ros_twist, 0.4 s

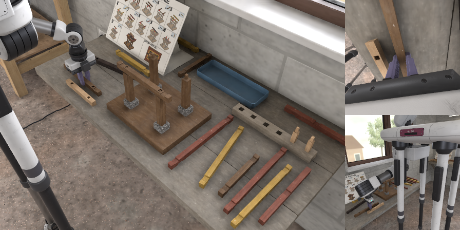R 506 201 16, 0 0 -100, 100 -1 0, 17. Base. Camera 15 -839 925, 48 51 -72, 72 -70 -1

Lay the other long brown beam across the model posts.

twist: {linear: {x: 0.000, y: 0.000, z: 0.040}, angular: {x: 0.00, y: 0.00, z: 0.00}}
gripper: {position: 0.000}
cmd_vel: {linear: {x: 0.000, y: 0.000}, angular: {z: 0.000}}
